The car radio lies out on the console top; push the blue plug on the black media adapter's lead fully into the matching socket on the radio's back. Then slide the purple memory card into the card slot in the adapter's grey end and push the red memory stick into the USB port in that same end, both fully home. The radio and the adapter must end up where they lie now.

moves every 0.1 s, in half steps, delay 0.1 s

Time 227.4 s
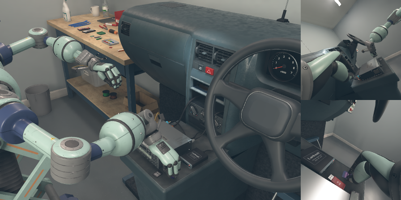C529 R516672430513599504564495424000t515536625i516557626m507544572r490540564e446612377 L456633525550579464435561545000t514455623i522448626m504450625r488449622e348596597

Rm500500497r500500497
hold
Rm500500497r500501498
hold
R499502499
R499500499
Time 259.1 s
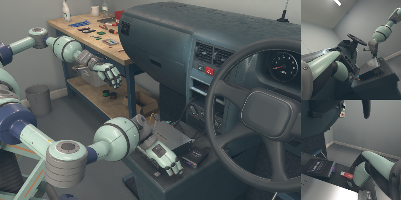C529 R519672434535591521557497418014t515527624i515568625m506544575r490540566e444612374 L456633525550579464435561545000t514455623i522448626m504450625r488449622e348596597

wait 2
Rt500499500
hold
Rt500504500i500498501
Rt500505500i500497500
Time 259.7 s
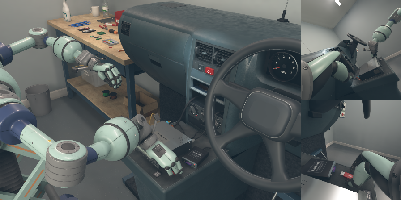C529 R519672434535591521557497418014t515526624i515568625m506544575r490540566e444612374 L456633525550579464435561545000t514455623i522448626m504450625r488449622e348597597

R499500499i500495500
Rt500505500i501494500
Rt500505500
Ri501495500
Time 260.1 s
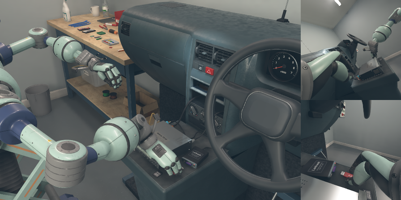C529 R519672434535591521557497418007t515531625i516563626m506543574r490540566e444612374 L456633525550579464435561545000t514455623i522448626m504450625r488449622e348597597

Ri500494500
Rt500504499i500496499m500500499r500500499
Rt500507498i501494498m500500497r500500497
hold
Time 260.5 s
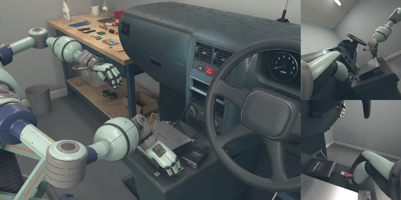C529 R519672434535591521557497418004t516533625i516560626m506544574r490540566e444612374 L456633525550579464435561545000t514455623i522448626m504450625r488449622e348597597

Rt499505498i500497498m500500497r500500497
Rm500500497r500500497
Rt500504499m500500497r500501498
R497500497
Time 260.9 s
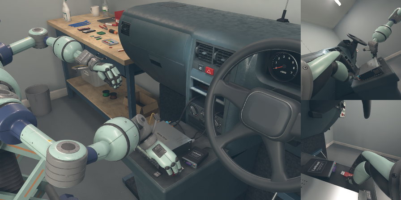C529 R519672434535591521557497418004t515533624i516561625m506544570r490540561e444612374 L456634525550579464435561545000t514455623i522448626m504450625r488449622e348597597

hold
hold
R499500499
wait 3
R499498499
Rt499505498i501495499m500500499r500500499
R499494499t499504499i501496500
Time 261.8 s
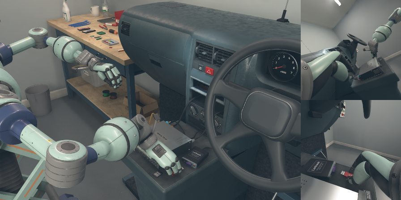C529 R519672434535591521557497418004t516533625i516561625m506544569r490541561e444612374 L456634525550579464435561545000t514455623i522448626m504450625r488449622e348597597

R499490499
R499488501500496500500i500496499
R500492506500484500500t500504499i500497499
R503494509500472500500i500497499
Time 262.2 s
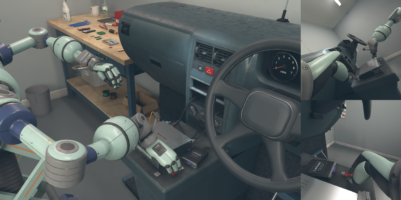C529 R519671435534591522561497421000t515536624i516558625m507544568r490541560e443611373 L456634525550579464435561545000t514455623i522448626m504450625r488449622e348596597

R501498510500466500500
R502498511501468499500
R504498510501478499500
R507500510500488500500
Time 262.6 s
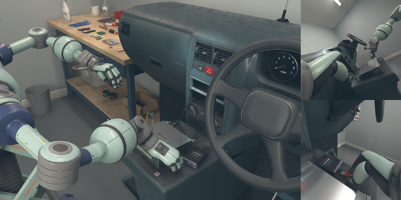C529 R520670438529591529577496436000t515537624i516558625m507544568r490541560e441610370 L456633524550579464435561545000t514455623i522448626m504450625r488449622e348596597

R507500510
R504498507
R501498501
hold
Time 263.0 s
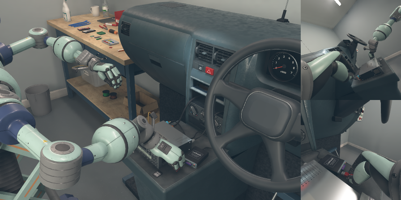C529 R522671440528591530578497438000t515537624i516558625m507544568r490541560e442610372 L456634525550579464435561545000t514455623i522448626m504450625r488449622e348597597

hold
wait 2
R495498494
R493498490
R495500489
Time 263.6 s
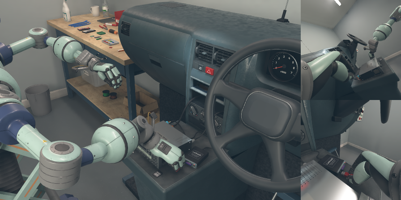C529 R521671439528591530578496438000t515537624i516558625m507544568r490541560e441610371 L456634525550579464435561545000t514455623i522448626m504450625r488449622e348597597

R498502489
R497502491
R497504494
hold
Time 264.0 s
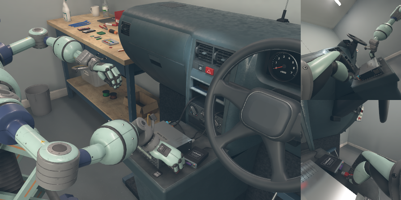C529 R521671438528591530578496438000t515536624i516558625m507544568r490541560e440610370 L456634525550579464435561545000t514455623i522448626m504450625r488449622e348596597

hold
Rt500501500i501498500
Ri500499500
Rt500499500i500501500
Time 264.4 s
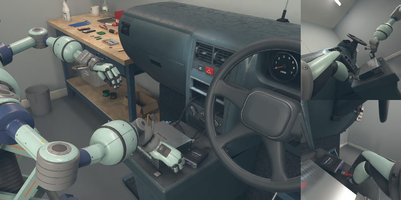C529 R521671437528591530578496438000t515536624i516557625m507544568r490541560e440610370 L456633525550579464435561545000t514455623i522448626m504450625r488449622e348596597

hold
Rt500499500i500502500
Rt500499500i499502500
Rt500497500i499505500
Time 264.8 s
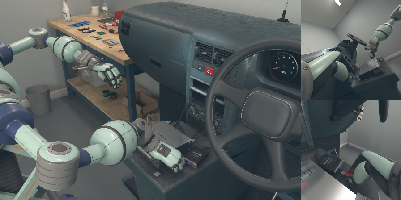C529 R521672437528591530578496438001t515535624i516558625m507544568r490541560e440610370 L456634525550579464435561545000t514455623i522448626m504450625r488449622e348597597

Rt500492500i499509500m500500502r500500502
Ri499511500m500499503r500499504
Ri499506500m500500505r500499504
R499498499m500499503r500499503
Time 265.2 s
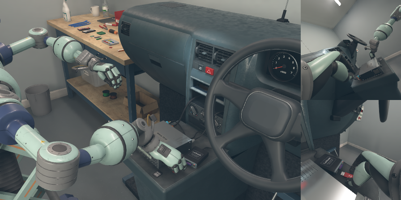C529 R521672437528591530578497438014t515527624i515569625m507543571r490540564e440610370 L456634525550579464435561545000t514455623i522448626m504450625r488449622e348596597

R500496500491500505500i500499501m500500502r500500502
R501496501483500514500m500500502
R501496504480502516500r500500501
R501496504477502516500
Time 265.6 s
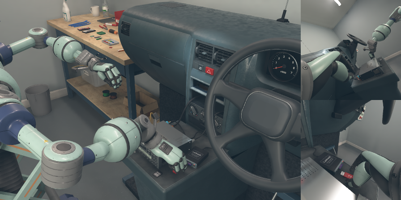C529 R521672438520596520578497438014t515527624i515568626m507543574r490540565e444611374 L456634525550579464435561545000t514455623i522448626m504450625r488449622e348597597

R503494503478500515500
R500496503483500514500
R497496500490500507500
R497498497497500503500
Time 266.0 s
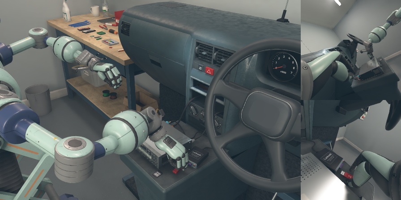C529 R521671438511599507578496438014t515527624i515568626m507543574r490540566e448613380 L456634525550579464435561545000t514455623i522448626m504450625r488449622e348597597

hold
hold
hold
R499504499
R497508497
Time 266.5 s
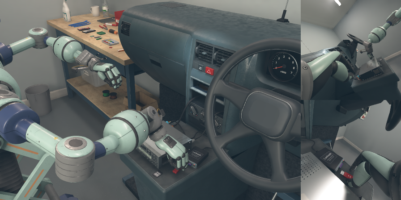C529 R521671438510599507578496438014t515527624i515568626m507543574r490540566e448613380 L456634525550579464435561545000t514455623i522448626m504450625r488449622e348597597

R497508497
R497506497
hold
hold
Rt500499501
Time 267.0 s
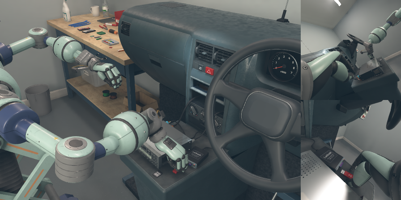C529 R521673438510599507578496438013t515527624i515568626m507543574r490540566e448613380 L456633525550579464435561545000t514455623i522448626m504450625r488449622e348596597

hold
Rt500500501i500497500
Rt500503500i500494500
R499504499t500505500i500494500
Rt500505500i501493500
Rt500506500i501493500
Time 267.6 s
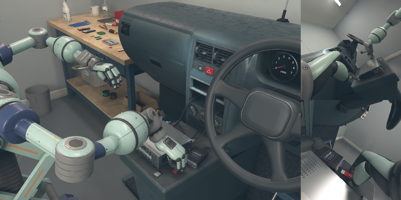C529 R521672438510599507578497438009t515528625i515561626m507543574r490540566e448613380 L456633525550579464435561545000t514455623i522448626m504450625r488449622e348597597

Rt501507500i501493500
Rt500508499i500496499
Rt501507498i501495498
Rt501509497i501493497m500500497r500500497
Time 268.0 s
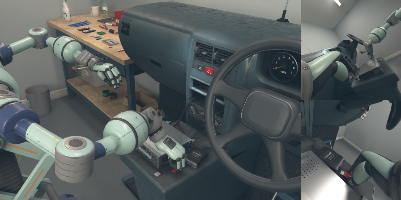C529 R521672438510599508578497438006t515530626i516558626m507543574r490540566e448613380 L456633525550579464435561545000t514455623i522448626m504450625r488449622e348597597

hold
Rt501510497i501492498m500500497r500500497
Rm500500497r500500497
hold
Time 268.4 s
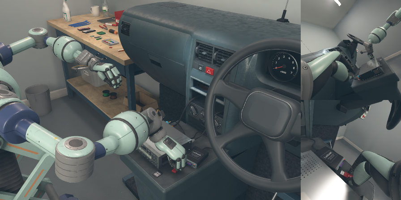C529 R521672438510599508578497438006t515529625i516557626m507543570r490540561e448613380 L456633525550579464435561545000t514455623i522448626m504450625r488449622e348597597

Rt501510498i501493498m500500497r500501498
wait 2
Rm500501498r500501499
R499502496
R499500496
R499498499
R499494499
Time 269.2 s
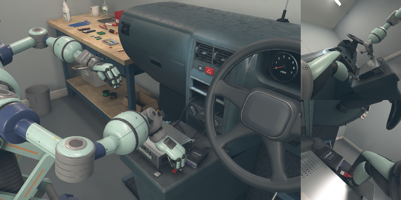C529 R521672438510599507578496438006t515530625i516557626m507544566r490542559e448613380 L456634525550579464435561545000t514455623i522448626m504450625r488449622e348597597

R499490499
R500490503500506500500
R501492507500510500500
R504496510
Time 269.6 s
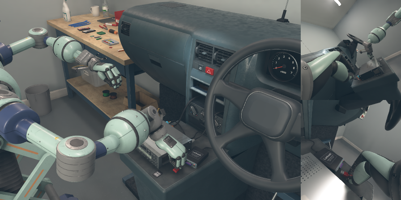C529 R521671438511599507576496435000t515534624i516555625m507544566r490542559e449613381 L456633525550579464435561545000t514455623i522448626m504450625r488449622e348596597

R504498507500502500500
R501498501
R499498499
hold
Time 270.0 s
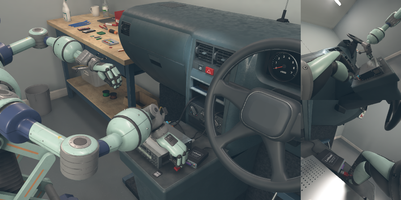C529 R522671440510599507575497434000t515535624i516555625m507544566r490542559e450614383 L456633525550579464435561545000t514455623i522448626m504450625r488449622e348597597

hold
hold
R496500496
R493500493
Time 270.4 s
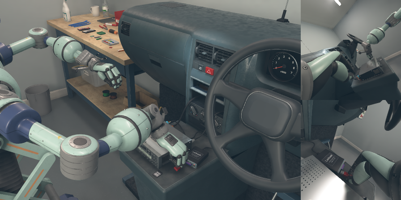C529 R522671439510599507575496434000t515535624i516555625m507544566r490542559e450614382 L456634525550579464435561545000t514455623i522448626m504450625r488449622e348597597

R495500494
hold
hold
Rt500502499i501497499
